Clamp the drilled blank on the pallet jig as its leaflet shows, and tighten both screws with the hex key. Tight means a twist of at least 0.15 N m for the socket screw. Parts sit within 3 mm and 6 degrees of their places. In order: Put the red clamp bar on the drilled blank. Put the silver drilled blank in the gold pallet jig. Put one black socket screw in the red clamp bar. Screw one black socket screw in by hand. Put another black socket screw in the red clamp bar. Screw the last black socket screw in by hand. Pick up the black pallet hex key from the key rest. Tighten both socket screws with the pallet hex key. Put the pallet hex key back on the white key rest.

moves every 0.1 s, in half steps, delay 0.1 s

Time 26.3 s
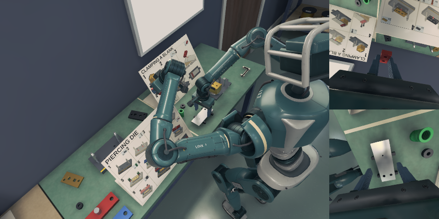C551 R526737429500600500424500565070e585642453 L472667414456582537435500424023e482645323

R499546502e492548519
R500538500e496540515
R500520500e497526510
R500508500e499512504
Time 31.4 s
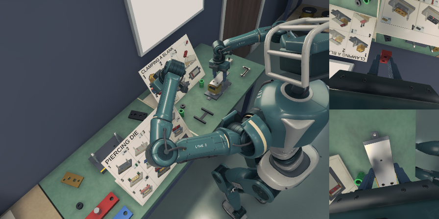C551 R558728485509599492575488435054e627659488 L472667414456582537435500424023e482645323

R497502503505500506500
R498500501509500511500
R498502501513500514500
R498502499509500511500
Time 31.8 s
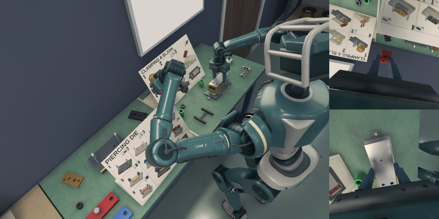C551 R558729485504600496576495435054e630659488 L472666414456582537435500424023e482645323

R497502497505500506500
R495502494
R494500492
R495500494
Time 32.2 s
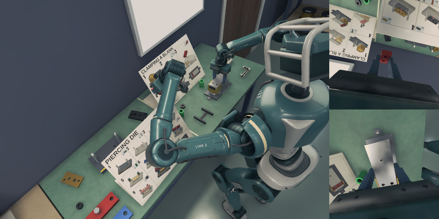C551 R557729484499600500576500435054e631659489 L472666414456582537435500424023e482645323

hold
hold
R500498500500500500500
hold
hold
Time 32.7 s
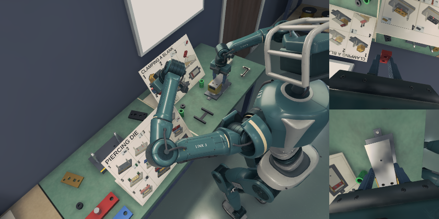C551 R557729484499600500576500435054e631659489 L472667414456582537435500424023e482645323

hold
R500498500
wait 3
R500498500500500500516
R500500500
hold
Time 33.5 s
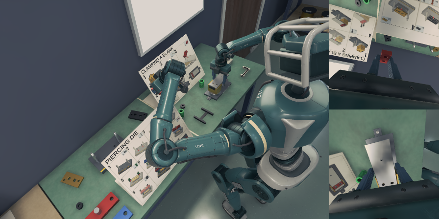C551 R557729484499600500576500435070e631658489 L472666414456582537435500424023e482645323

hold
hold
hold
R499482498
R498464499501502498500
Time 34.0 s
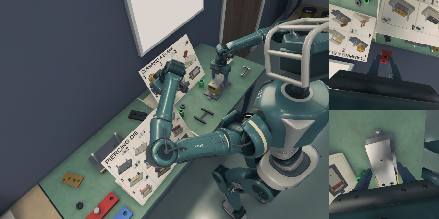C551 R557727484500600500576500435070e631658489 L472667414456582537435500424023e482645323

R505448518501506498500
R517450542500510500500 L503500503
R528466569500516500500 L518502516
R536486585500522500500 L539504532
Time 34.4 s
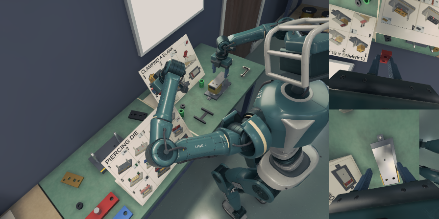C551 R560719492500600500571500429070e634655489 L474667415456582537435500424023e482644324

R537498594500524500500 L559510548
R539502595500524500500 L573516563
R540504593500524500500 L580522569e511444578
R539508595500524500492 L584528570e517444586
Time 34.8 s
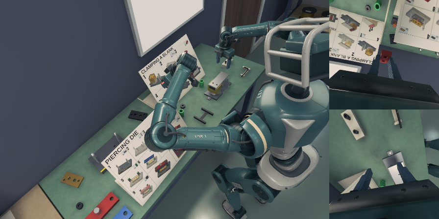C551 R568719512500600499557500418070e639657489 L488670427456582537435499424023e483634338

R538516592500524500500 L584534568e519454593
R537526588502524499488 L582540568e522464598
R533534580502522499500 L579548567e527472600
R527534570502520501497 L577552564
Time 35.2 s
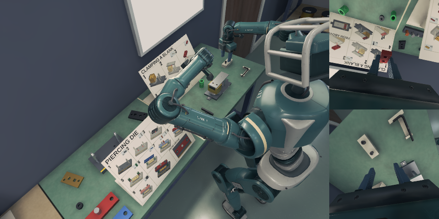C551 R577724532500600500541499409050e639661490 L507680443456582537436499424023e487626358

R522530554500514500500 L575556564
R514522537500510500500 L573556563
R507510519 L574558561
L574558561e551510598
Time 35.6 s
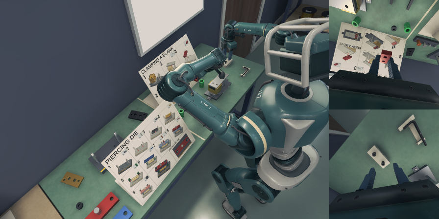C551 R579728539500600499535499406050e636665490 L521691454456582537435499424023e496626380

R500500500 L574558561e556514593
L572558560500502500500e557524590
L573560563e560532586
L572560560
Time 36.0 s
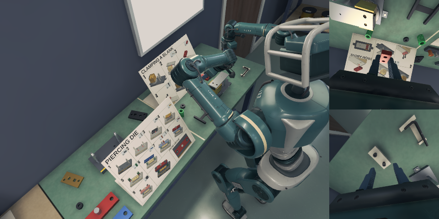C551 R579728539500600500535500406050e636664490 L536704467456582537435499424023e508631400

L565562554
L554564545
L531558528
L513548512
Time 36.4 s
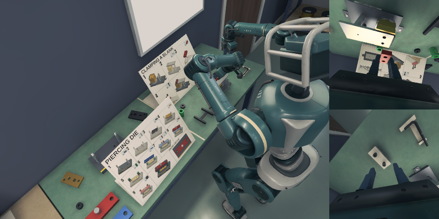C551 R579728539500600500535500406050e636664490 L548717476456582537435499424023e519640412

L501528502
hold
hold
hold
hold
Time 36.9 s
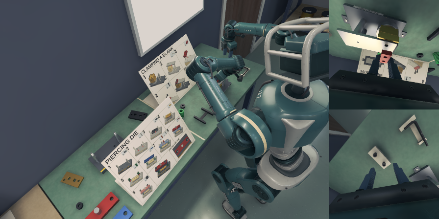C551 R579728539500600500535500406050e636664490 L548720477457582537435500424023e519642413

hold
L504508499
L507518498
L507522498
L506518500
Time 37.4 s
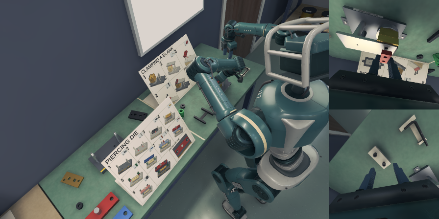C551 R579728539500600500535500406050e636664490 L549723476456582537435500424023e520644414

L504514499
L502512501
hold
hold
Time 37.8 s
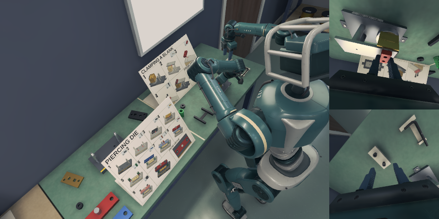C551 R579728539500600500535500406050e636664490 L550725476456582537435500424023e521645415

hold
L500500500
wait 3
L500500500500500500514
hold
hold
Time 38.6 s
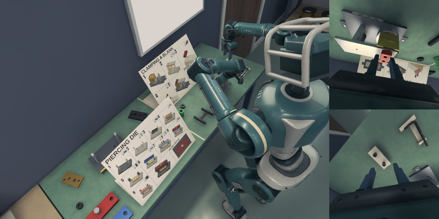C551 R579728539500600500535500406050e636664490 L550725476456582537435500424038e521645415

hold
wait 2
R496514501500500500483 L500478500500502500500
R492528500500500500474 L499456498500504500500
R492538500 L495436494496518505500
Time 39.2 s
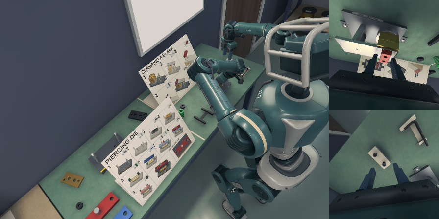C551 R579730539500600499535499406044e634666490 L550723476457582538434500425037e520642414

R494538500 L492428491491536510500
R498534499 L487432488485556514500
R498528499 L484442483480574519500
R500516500 L481446480477584522500
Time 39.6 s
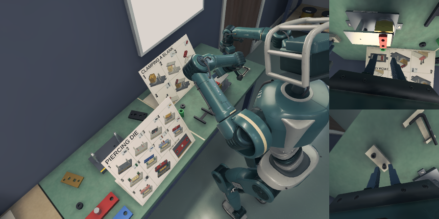C551 R578737539500600499535499406024e633670490 L548709474463582544415489449037e512634405

R500506500 L479442477476592526500e447466432
L479444473480594527500e446472428
L477446471483596530500e445482426
L470456466491596533500e439496418
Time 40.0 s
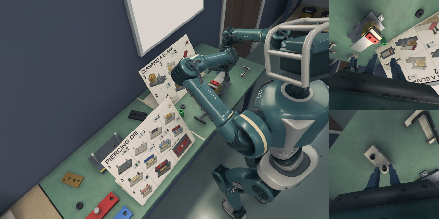C551 R578739539500600500535500406024e633670490 L543697469479584551406468513037e501628390

L467464463499596533500e433508410
L464470460507596533500e431522401
L464472458511594532500e435532396
L464476458514588529500e443544396
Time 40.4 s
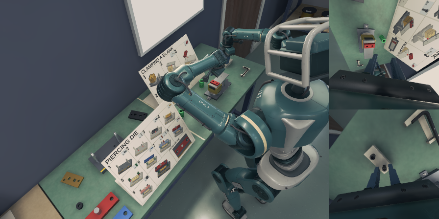C551 R578739539500600500535500406024e633670490 L536690461497580560445449566037e487632370

L469478462516580525500e453550405
L473480465519576520500e461558414
L477480466521572512500e461580420
L475480466525572507500e466602432
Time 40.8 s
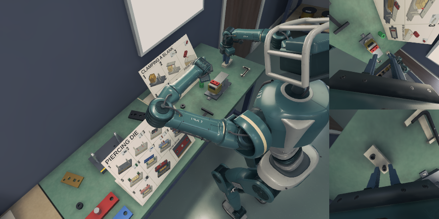C551 R578739539500600499535500406024e633670490 L530685453522573565497434575037e477645351

L475482464526572505500e475608449
L474480461526572505503e485596464
L478482462524566503500
L482484468522558502500
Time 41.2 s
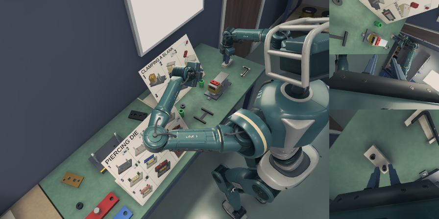C551 R578739539500600500535500406024e633670490 L524680444555561557535421551040e474664343

L486488475516546503500
L490492483512532503500
L495496490506518502500
L499498496502508501500
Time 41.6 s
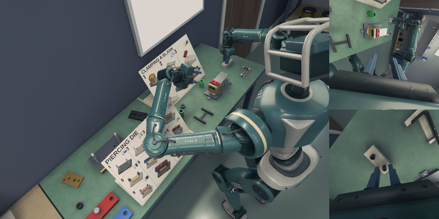C551 R578739539500600500535500406024e633670490 L522678441567557548546418534040e474667342

hold
hold
R500500500500500500476
hold
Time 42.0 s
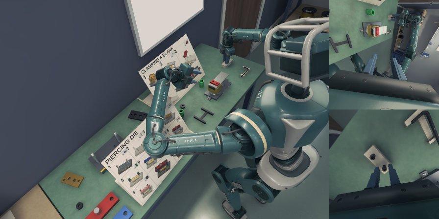C551 R578739539500600500535500406024e633670490 L522678440568557547547418532040e474667343

hold
hold
hold
R500484500
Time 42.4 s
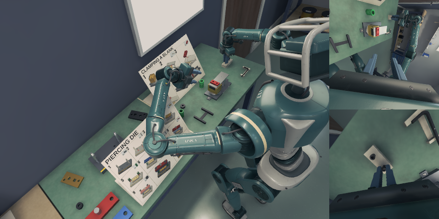C551 R578739539500600500535500406011e633670490 L522678440568557547547418533040e474667343

R500462500
R497444497500494500500
R495436490500486500500
R490436478500470500500
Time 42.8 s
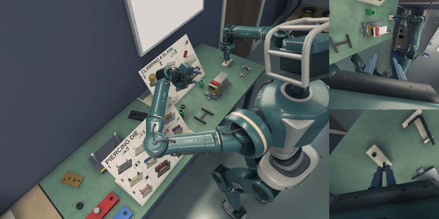C551 R577731538500600500538500407011e634665490 L522678440568557547547418533040e474667343

R483438466500452500500
R475434455498434499500
R472426446498422499500
R468432437498414499500
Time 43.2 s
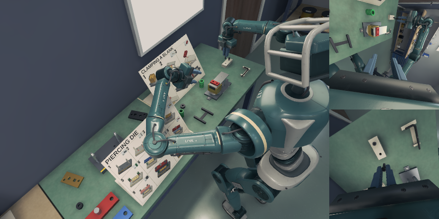C551 R573717531500600500570500428011e636658489 L522678440568557547547418533040e474667343

R463446427498406499500
R459468417498402499500e491478495
R456488414498402501500e491486495
R457498412498402501500
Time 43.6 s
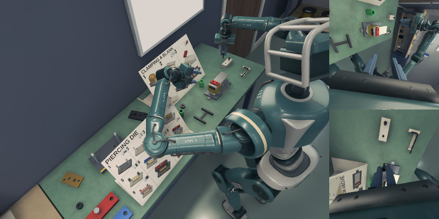C551 R566707515501600500599499488011e635653488 L522678440568557547547418533040e474667343

R457500412498402501500
R457500412498402499500
R457500412500402500500
R458500417500406500500
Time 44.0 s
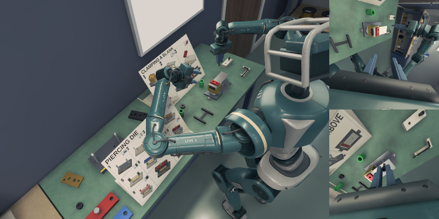C551 R556707496501600500583500556011e630654488 L522678440568557547547418533040e474667343

R463502427498416501500
R468504437498428499500e467498491
R474506447498440499500
R481516463500460500500
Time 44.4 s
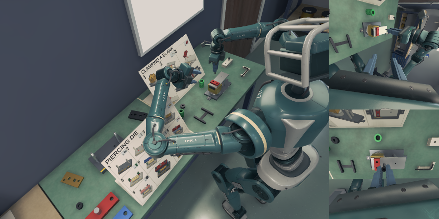C551 R549707482501600500538500592011e623654486 L522678440568557547547418533040e474667343

R491532481499480502500
R498532493499492502500
hold
hold
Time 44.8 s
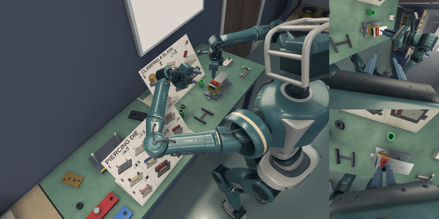C551 R547713478500600500524500597011e622657486 L522678440568557547547418533040e474667343

hold
R499508502
R499516502
R500516500
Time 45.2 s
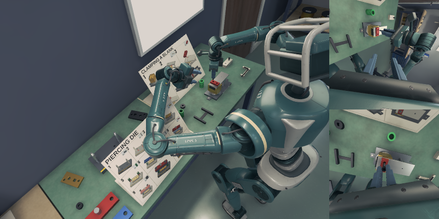C551 R547714478500600500524500597011e622657486 L522678440568557547547418533040e474667343

hold
R500500500
hold
R500500500
R500504500
R500508500
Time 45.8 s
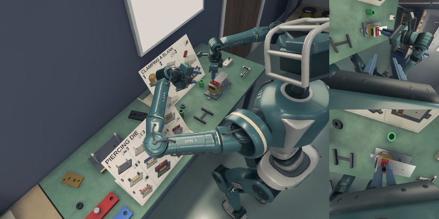C551 R547715478500600500524500597011e622658486 L522678440568557547547418533040e474667343

R500512500
R500512500
R501512498
R501510498
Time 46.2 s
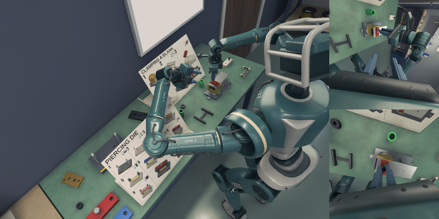C551 R547718478500600500524500597011e621659486 L522678440568557547547418533040e474667343

R500510500
R500510500
R500512500
R500512500
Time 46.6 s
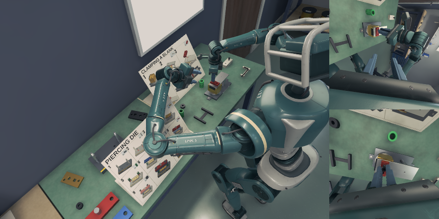C551 R547720478500600500524500597011e621660486 L522678440568557547547418533040e474667343

R500510500
R500510500
R498510499
R498510499500500500500
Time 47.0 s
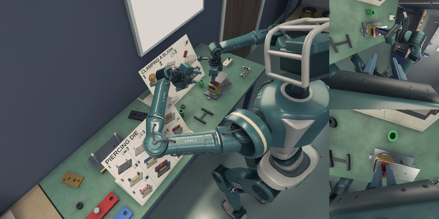C551 R547722478500600500524500597011e621661486 L522678440568557547547418533040e474667343

R498508499
hold
R500500500
R498500499
hold
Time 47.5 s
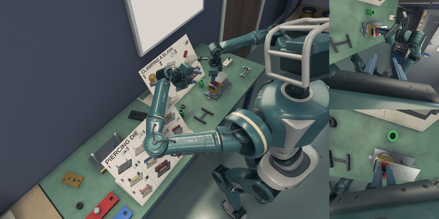C551 R547722478500600500524500597011e621661486 L522678440568557547547418533040e474667343

hold
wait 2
R498502499500548500500
R498502499502594501500
R498504499502618501500
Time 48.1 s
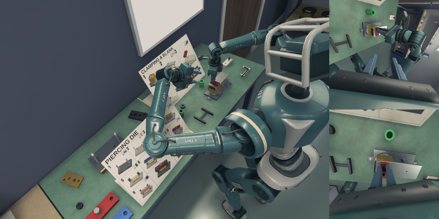C551 R547722478501600500554500584011e621661486 L522678440568557547547418533040e474667343

R498504499502620501500
R498504499502620501500
R498504499502620501500e499486498
R498504499502620501500
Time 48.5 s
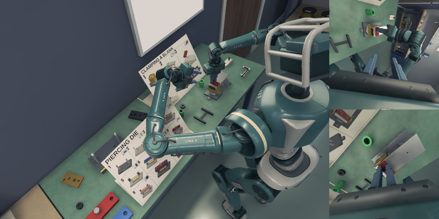C551 R547722478500600500599500515011e621659486 L522678440568557547547418533040e474667343

R496504499502620501500
R496504499500620500500
R496504499500620500500
R496504499502618501500
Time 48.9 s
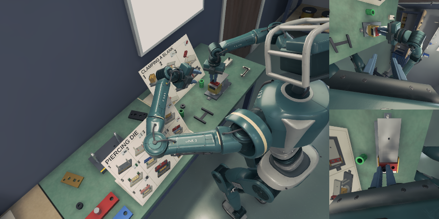C551 R547722478501600500576499435011e621658486 L522678440568557547547418533040e474667343

R496504499502620501500
R496504499501620502500e499486498
R496504499501620502500
R496504501502618501500
